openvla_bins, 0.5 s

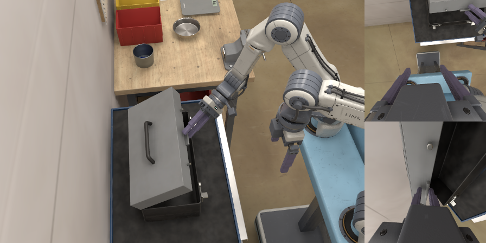R 20 39 1268, -67 74 6, 55 43 71, 18. L 246 79 927, 3 58 82, -11 -81 58, 80. Camera 1310, -3 -58 -82

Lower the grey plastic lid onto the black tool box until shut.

141 137 145 125 110 141 58 128 128 128 128 128 128 255
